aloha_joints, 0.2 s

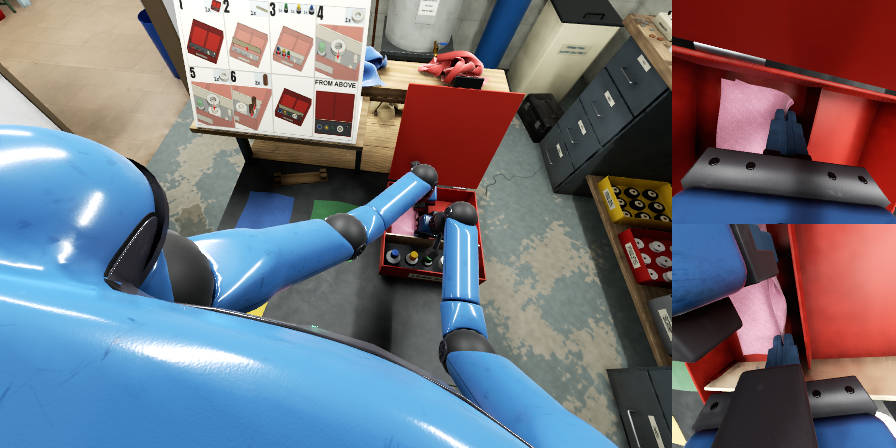R joints -15 20 75 13 -81 -1, 581 -30 31, 17 28 -95, 29 -93 -23, 3. L joints -19 40 42 -1 -64 -142, 685 7 33, 30 -9 -95, 29 -94 18, 3. Torso joints 716. Base. Head 26 60. Camera 90 29 825, 45 22 -87, 44 -90 0
[-0.338, 0.696, 0.737, -0.017, -1.117, -2.471, 0.03, -0.259, 0.355, 1.301, 0.233, -1.419, -0.018, 0.03, 0.716, 0.000, 0.000, 0.000, 0.451, 1.049]

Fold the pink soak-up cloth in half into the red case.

[-0.356, 0.732, 0.687, -0.055, -1.122, -2.447, 0.03, -0.239, 0.358, 1.306, 0.254, -1.435, -0.033, 0.05, 0.716, 0.000, 0.000, 0.000, 0.449, 1.050]
